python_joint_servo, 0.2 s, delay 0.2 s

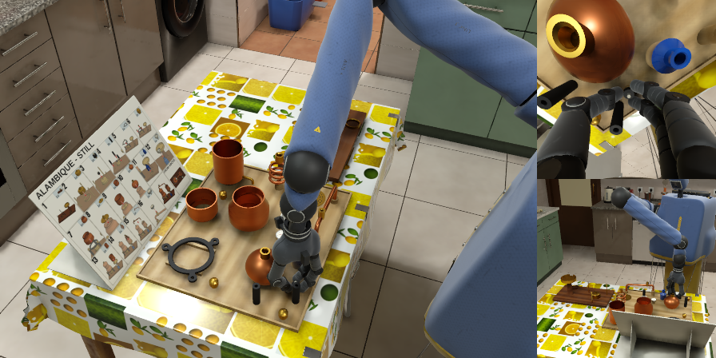R joints 113 -9 -116 118 -55 7 -36, 458 213 30, 0 0 -100, -34 -94 0, 8, tips 0 -17 177, 15 15 179, -15 14 179. Torso joints 580. Base. Camera -27 792 1046, 52 -53 -67, -71 -71 0
arm.servo_j([1.964, -0.151, -2.016, 2.067, -0.953, 0.120, -0.631])
arm.gripper.move(0.008)
arm.move_thumb(0.000, -0.017, 0.177)
arm.move_index(0.015, 0.015, 0.179)
arm.move_middle(-0.015, 0.014, 0.179)
torso.move(0.580)
base.move(0.000, 0.000, 0.000)

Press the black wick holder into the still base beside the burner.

arm.gripper.move(0.000)
arm.move_thumb(0.000, 0.000, 0.171)
arm.move_index(0.015, 0.002, 0.173)
arm.move_middle(-0.015, 0.003, 0.174)
